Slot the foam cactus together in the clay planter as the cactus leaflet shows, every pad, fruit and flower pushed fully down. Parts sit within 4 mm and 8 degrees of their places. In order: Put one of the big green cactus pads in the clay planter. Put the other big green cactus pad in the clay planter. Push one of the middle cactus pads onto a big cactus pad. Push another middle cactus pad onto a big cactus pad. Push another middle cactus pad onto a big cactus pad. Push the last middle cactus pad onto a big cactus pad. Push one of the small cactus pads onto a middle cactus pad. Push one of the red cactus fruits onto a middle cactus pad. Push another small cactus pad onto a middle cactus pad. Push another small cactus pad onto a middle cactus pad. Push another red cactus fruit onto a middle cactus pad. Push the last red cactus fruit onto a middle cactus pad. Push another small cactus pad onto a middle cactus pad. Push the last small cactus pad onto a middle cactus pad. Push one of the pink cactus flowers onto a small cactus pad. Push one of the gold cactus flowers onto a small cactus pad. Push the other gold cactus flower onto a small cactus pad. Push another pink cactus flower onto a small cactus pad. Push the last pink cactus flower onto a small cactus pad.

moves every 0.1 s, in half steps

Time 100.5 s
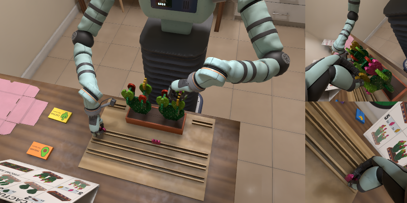C556 R431720367507597525474526407005t513531604i518548605m504549605e414664450 L514668370498600499596502473004t512470604i517453605m503452605e598650391

hold
hold
R501494502 Lt501497499
R501480502 L501496502t501499500i500501500
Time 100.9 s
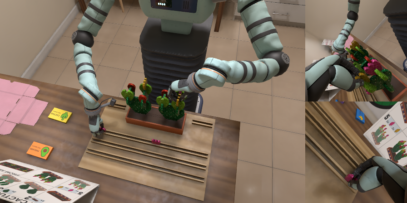C556 R431720367507597525474526407005t513531604i518548605m503549605e414664450 L514668369498600499596502473004t512470604i517453605m503452605e597650391

R501462502 L501494502t500501500i500499500m500499500
R503446503498490501500
R503432503498476501500 Lt500502500i500498500m500498500
R507424504498466499500 L501496502t500502500i500498500m500497500
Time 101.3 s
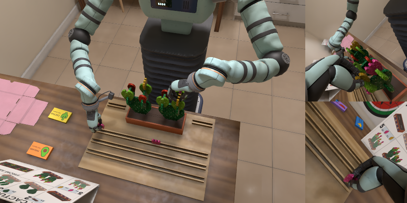C556 R432709368505597524483525405005t513531604i518548605m503549605e411661450 L514668369498600499596502473007t512471604i517452605m503451605e597650390

R512422507495460497500 L501490502t500503500i500497500m500496500
R515424508494456495500 L501474502i500496500
R517428510496454495500 L498458499502496499500
R520432511497454497500 L476460482508482498500t501501500e471476479
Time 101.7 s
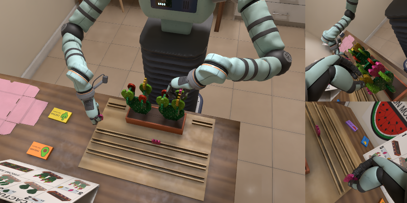C556 R435693369500598521515521403005t512531604i518548605m503549605e405654450 L513663369498600500597502475014t512474604i517448605m503447605e597647389

R522436512495454497500 L454476463515468496500t501503500i500497500m500498500
R526438511495454497500 L443504454519460493500t501504500i500496500m500497500
R527442513497454497500 L445530453521454492500t500503500
R532444516496454495500 L453544461521450492500
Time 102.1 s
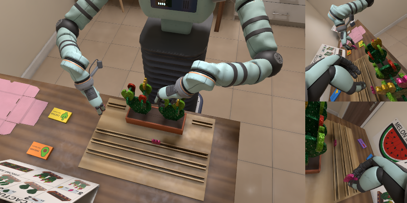C556 R440680371494598516548517414005t512531604i518548605m503549605e403649449 L502664360502599514600498503020t513477604i517444605m503444605e586643384

R537446519496454495500 L464554469521450492500
R539446520495454497500 L472558475521450494500
R542448521495454497500e507488479 L477562479521450494500
R548450522497454497500 L482564482521452492500
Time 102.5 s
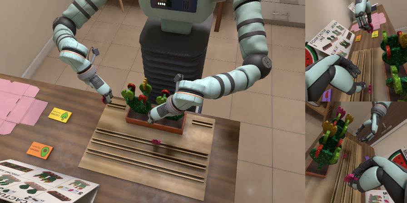C556 R448669375492599510575513435005t512531604i518548605m503549605e402645446 L495677354499595532591488539021t513477604i517444605m503444605e579647385

R553454524497456497500 L485566485523452491500
R553458526497458497500 L488570489523450491500
R553466526497462497500 L491574490521450492500
R553478524497468497500 L494576493521452492500
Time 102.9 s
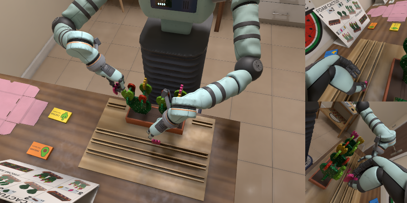C556 R459660380491600504592510462005t512531604i518548605m503549605e404642441 L492692351491588547570472566021t513477604i517444605m503444605e574651387

R545492520497476497500 L497576497521454492500
R529504514499486498500 L499572498517462493500
R515512508500492500500 L500564500513470494500
R505508503 L501550502507478496500
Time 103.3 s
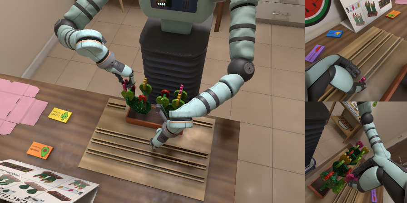C556 R466661383492600502596509474005t512531604i518548605m503549605e406643439 L491708350480581555547459578021t513477604i517444605m503444605e569656390

R501502502 L501536502503488497500
L501520502
L502504501500498500500
L503498503
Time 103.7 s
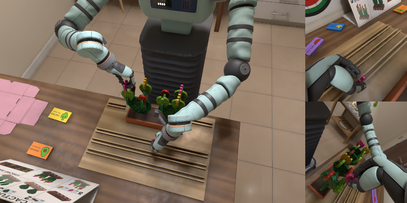C556 R466662383492600502596508474005t512531604i518548605m503549605e407643439 L490713350479580555543457579021t513477604i517444605m503444605e568658391

hold
hold
R501500502501504502500 L501506502
R499506502501508504500 L501516502
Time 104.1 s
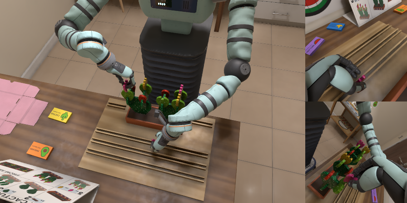C556 R466662383491600502596509473005t512531604i518548605m503549605e407643439 L491714350478580555542457580021t513477604i517444605m503444605e567658391

R499512504501506504500 L501520502
R501514504t501503499 L501520502t500497500i500502500m500502500
R502512501e509518502 L503514503t500495500i500504500m500504500
R502510501 L502508501m500504500
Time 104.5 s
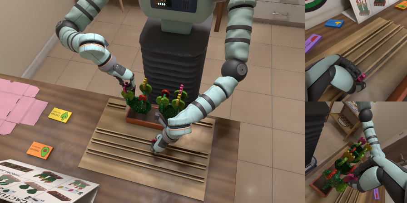C556 R466665383490599503595511470005t513531604i518548605m503549605e407645440 L491719350478580555542457580017t513475604i517445605m503446605e566659392

R502510501 L501504502t500496500i500504500m500505500
R501510502500502500500 L501500502t500496500i500504500m500505500
R501508502 Li500504500
R501504504 Lt500499500i500501500m501500500
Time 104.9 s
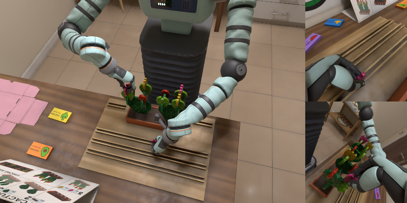C556 R466668383490599503595511469005t513532604i518548605m503549605e408648441 L491720350478580555542457580009t513471605i517450605m503451605e565660393

Lt500497499i500501499m500500499
R502498501 Lt500495498i500502499m500502499
Lt500496499
hold
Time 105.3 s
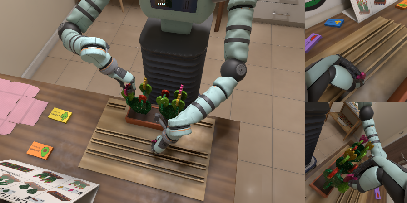C556 R466669383490599503595511469005t513532604i518548605m503549605e408648441 L491720350478580555542457580006t513469604i517450605m503451605e565660393

Lt500498500
Li500502500
L501492504
R501496502t500501500i500499500m500499500 L501474504
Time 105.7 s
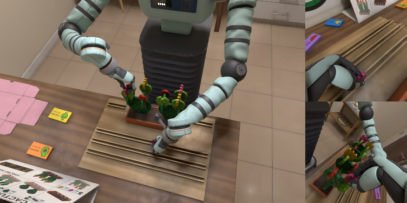C556 R466669383490599503595511469005t513532604i518548605m503549605e408648441 L490720350478580555542457580006t513470604i517451605m503451605e565659392

R501494502t500499500i500501500m500501500 L501450504499504502500
Rt500498500i500501500m500502500 L501426504495520506500
Rt500498500i500502500m500503500 L501410504494536508500t500497499
Rt500497500i500503500m500503500 L502402506495548512500
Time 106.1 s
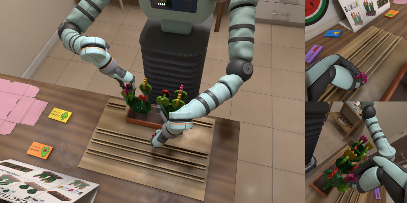C556 R466668383490599503595511469008t513530604i518549605m503551605e408648441 L491705351483582555555461574005t513469604i517451605m503452605e569656389

R501492502t500497500i500503500 L502402508495554512500i500502499
R501474502t500497500 L503406512493556512500
R497460503i500502500m500501500 L503410516494556514500m500502500
R471456502499500496500t500498500 L505414517494556514500
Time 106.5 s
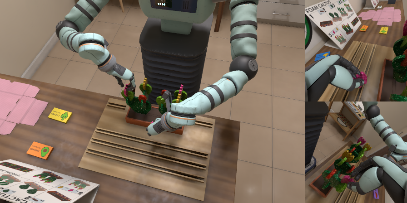C556 R465664383490599503595511469014t512526604i518552605m503553605e406644440 L491685353498584555584471547005t513469604i517452605m503452605e569648385

R440460503498498494500t500496500i500503500m500503500 L506416521494556514500
R420470502497496490500i500503500e470490532 L506416529493556512500
R409478501497496488500e473496537 L509418537493556512500
R418486503497496490500e480496531 L513422546495556512500
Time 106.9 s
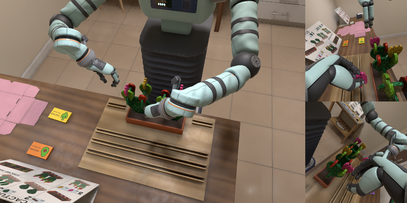C556 R449657383497600501596503471020t512523604i518556605m503556605e400641447 L493668359512588547598482509004t513469604i517452605m503452605e568641382

R437492504498496494500 L520430555495552512500
R463504502 L524458562495544510500
R484512501500500500500 L526484561498536509500
R494506500 L519506543500524506500
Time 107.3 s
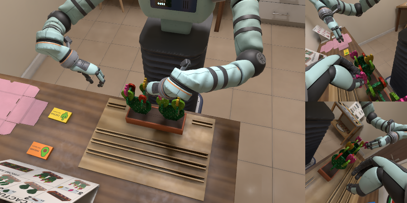C556 R439658383500600500596500473021t512523604i518556605m503556605e397641451 L498659371519591537597490476004t513469604i517452605m503452605e572639381

L510518520501514502500e496522507
R502498501 L504514507
L501504504
hold
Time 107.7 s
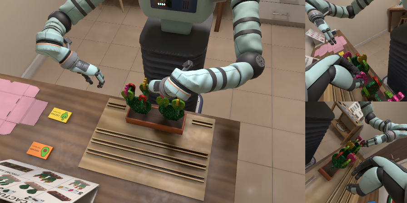C556 R438659383500600500596500473021t512523604i518556605m503556605e397642451 L499662373520591536595490470004t513469604i517452605m503452605e572642382

hold
hold
hold
R502496501
R504496501 L502498501
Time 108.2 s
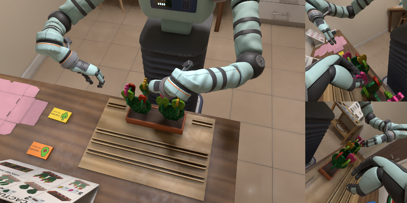C556 R439659383500600500596500473021t512523604i518556605m503556605e397641451 L499662373520591536595490470004t513469604i517452605m503452605e572642382

hold
hold
hold
L504498501498504509500
L506500500496506514500
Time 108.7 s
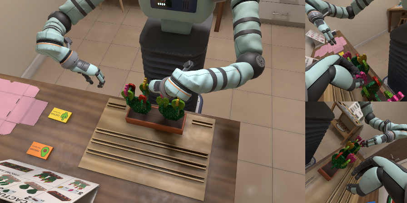C556 R439658383500600500596500473021t512523604i518556605m503556605e397641451 L499662373518592536595493469004t513469604i517452605m503452605e573643382

L506502500496506514500
L505502503498506513500
L503508503
L502514501
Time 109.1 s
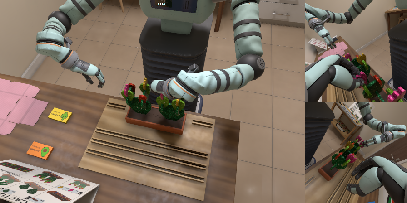C556 R439658383500600500596500473021t512523604i518556605m503556605e397641451 L500663373512594533594500466004t513469604i517452605m503452605e574647384

L502514501
L501512502
L501510502500502500500
L502508501
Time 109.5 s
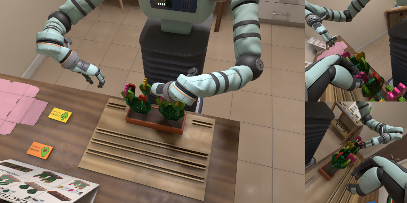C556 R439659383500600500596500473021t512523604i518556605m503556605e397641451 L499667373512593533594500465004t513469604i517452605m503452605e574648385

L503504503
L501502504
hold
hold
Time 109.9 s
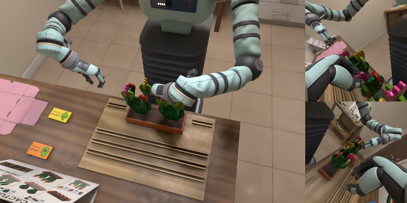C556 R439658383500600500596500473021t512523604i518556605m503556605e397641451 L499668373512594533594500465004t513469604i517452605m503452605e574649385

L502498501
hold
Lt501498500i500501500
L502496501t500499500i500501500m500501500
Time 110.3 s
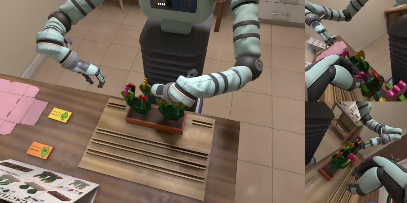C556 R439659383500600500596500473021t512523604i518556605m503556605e397641451 L499668373512594533594500465004t513469604i517451605m503453605e574649385

Lt500501500i500499500m500499500
Lt500501500i500499500m500498500
L501496502t500502500i500498500m500497500
L501494502t500503500i500497500m500497500
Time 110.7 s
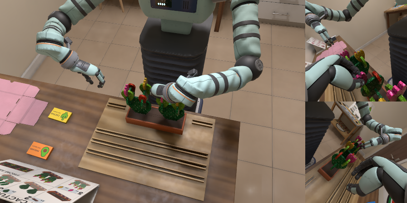C556 R439659383500600500596500473021t512523604i518556605m503556605e397641451 L499668373512594533594500465007t513470604i517450605m503451605e574649385

L503490503t500503500i500497500m500496500
L503474503t500503500i500498500
L508460500
L534460488492498502500i500499500
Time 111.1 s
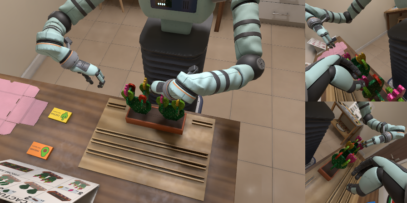C556 R439658383500600500596500473021t512523604i518556605m503556605e397641451 L500663373512594533594500465014t513474604i518447605m503447605e574646384

L563466473485496506500t500503500i500497500m500497500
L588474464479496508500t500504500e569498507
L601480460473494508500t500503500e575506516
L600486459471494508500e575506522
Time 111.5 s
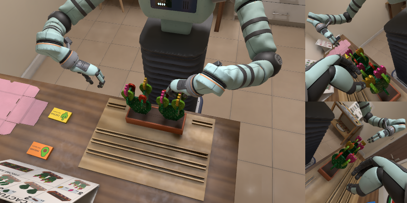C556 R439659383500600500596500473021t512523604i518556605m503556605e397642451 L517658365506598518595500469020t513477604i518445605m503444605e590645385

L593490461475494507500i500499500e567506524
L578492467479496506500e552506522
L561498474485498504500e537506519
L541506484492498500500e521506515
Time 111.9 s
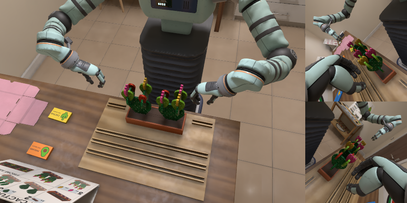C556 R439658383500600500596500473021t512523604i518556605m503556605e397642451 L534657356500600502596501472021t513477604i518444605m503444605e602647391

L523512491496498499500
hold
L502500501
L501498504
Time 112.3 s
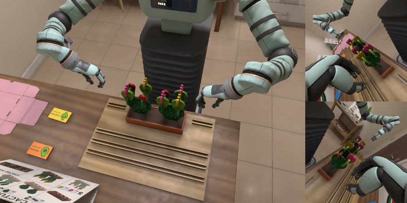C556 R439659383500600500596500473021t512523604i518556605m503556605e397641451 L537659355500600500596500473021t513477604i518444605m503444605e604648392

hold
hold
hold
hold
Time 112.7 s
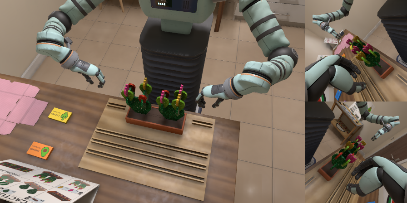C556 R439658383500600500596500473021t512523604i518556605m503556605e397641451 L537659355500600500596500473021t513477604i518444605m503444605e604648392

hold
hold
hold
hold
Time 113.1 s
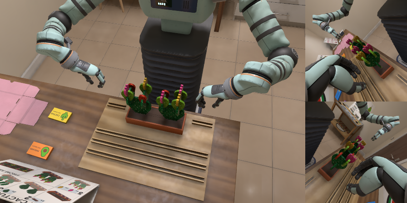C556 R439658383500600500596500473021t512523604i518556605m503556605e397641451 L537659355500600500596500473021t513477604i518444605m503444605e604648392

done
